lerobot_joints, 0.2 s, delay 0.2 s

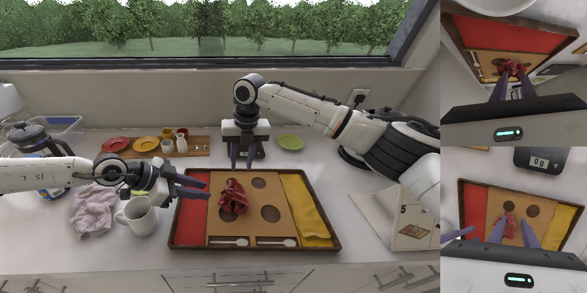R joints 84 17 -79 69 81 -97 51, 555 -95 123, 0 0 -100, -1 -100 0, 40. L joints 94 46 -116 108 -71 19 -30, 483 28 97, 23 -73 -65, 95 30 0, 32. Torso joints 402. Base. Head -3 39. Camera 156 -5 533, 78 -4 -63, -5 -100 0
{"right_j1.pos": 84.0, "right_j2.pos": 17.3, "right_j3.pos": -78.6, "right_j4.pos": 69.2, "right_j5.pos": 81.0, "right_j6.pos": -96.6, "right_j7.pos": 51.4, "right_grip.pos": 31, "left_j1.pos": 93.5, "left_j2.pos": 46.0, "left_j3.pos": -115.9, "left_j4.pos": 107.9, "left_j5.pos": -70.9, "left_j6.pos": 19.3, "left_j7.pos": -29.8, "left_grip.pos": 25, "t1.pos": 402.5, "forward.pos": 0.0, "left.pos": 0.0, "turn_left.pos": 0.0, "pan.pos": -3.0, "tilt.pos": 39.0}

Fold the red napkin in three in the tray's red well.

{"right_j1.pos": 81.8, "right_j2.pos": 12.2, "right_j3.pos": -79.5, "right_j4.pos": 63.2, "right_j5.pos": 78.9, "right_j6.pos": -93.9, "right_j7.pos": 53.7, "right_grip.pos": 16, "left_j1.pos": 93.6, "left_j2.pos": 46.0, "left_j3.pos": -115.9, "left_j4.pos": 107.9, "left_j5.pos": -70.9, "left_j6.pos": 19.3, "left_j7.pos": -29.8, "left_grip.pos": 25, "t1.pos": 402.5, "forward.pos": 0.1, "left.pos": -0.1, "turn_left.pos": 0.0, "pan.pos": -3.1, "tilt.pos": 39.0}
